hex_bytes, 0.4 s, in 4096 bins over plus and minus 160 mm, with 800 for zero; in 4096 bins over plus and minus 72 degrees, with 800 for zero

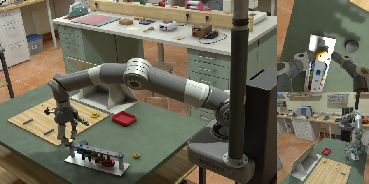R -400 931 1490, 0 100 0, 33 0 94, 35, tips 0 -30 176, 30 123 159, 0 28 178, -30 125 157. Base. Camera 1042, -4 43 90, 100 8 0

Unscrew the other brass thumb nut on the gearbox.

7ED7F4801804801D1FC54800800800800800800800800800800800800800800800
